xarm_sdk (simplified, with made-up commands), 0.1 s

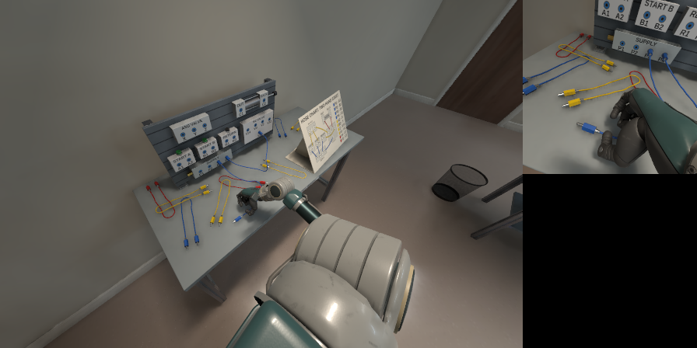R 401 -307 801, 7 43 -90, 99 -17 0, 12, tips 18 27 107, 17 66 108, 6 43 74, -10 41 66, -21 39 60. Base. Head -50 48. Camera 101 -65 1447, 43 -51 -74, -77 -64 0
arm.set_servo_cartesian([401.4, -307.0, 801.0, -179.8, -25.9, 80.0])
arm.set_gripper_position(109)
arm.move_thumb(17.6, 27.4, 106.6)
arm.move_index(17.3, 66.4, 107.9)
arm.move_middle(6.0, 43.0, 73.8)
arm.move_ring(-9.8, 40.6, 65.8)
arm.move_little(-21.3, 38.9, 59.7)
base.move(0.0, 0.0, 0.0)
head.move(-50.1, 47.9)

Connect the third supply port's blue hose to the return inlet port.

arm.set_servo_cartesian([402.6, -301.4, 797.3, -179.9, -26.1, 80.0])
arm.set_gripper_position(112)
arm.move_thumb(17.3, 26.6, 107.2)
arm.move_index(17.1, 66.3, 107.6)
arm.move_middle(5.7, 43.4, 73.7)
arm.move_ring(-9.8, 40.7, 66.0)
arm.move_little(-20.6, 39.0, 59.1)
head.move(-49.9, 47.9)
